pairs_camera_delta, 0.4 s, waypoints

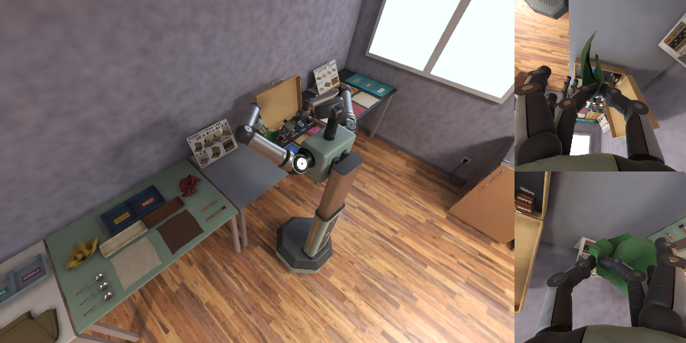R 189 -312 1921, -57 46 68, -16 75 -64, 0, tips 0 -13 144, 23 84 143, 0 4 143, -23 83 143. L 18 -291 1739, 23 37 90, -81 -45 39, 0, tips 0 7 144, 23 -77 145, 0 -6 148, -23 -78 145. Base. Camera 1618, -1 -65 -76

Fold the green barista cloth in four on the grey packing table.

R: position x=+4 y=+3 z=+4 rotation rx=+0.4 ry=-1.3 rz=+1.1 grip=+18 thumb thumb_x=+0 thumb_y=-5 thumb_z=+1 index index_x=+0 index_y=+19 index_z=-14 middle middle_x=+0 middle_y=+12 middle_z=+5 ring ring_x=+0 ring_y=+19 ring_z=-14 | L: position x=+4 y=-4 z=-4 rotation rx=+0.1 ry=+0.0 rz=-0.5 thumb thumb_x=+0 thumb_y=-21 thumb_z=-11 index index_x=+0 index_y=-1 index_z=+0 middle middle_x=+0 middle_y=+35 middle_z=-23 ring ring_x=+0 ring_y=+0 ring_z=+0 | base forward=+0 left=-1 turn_left=+0.0
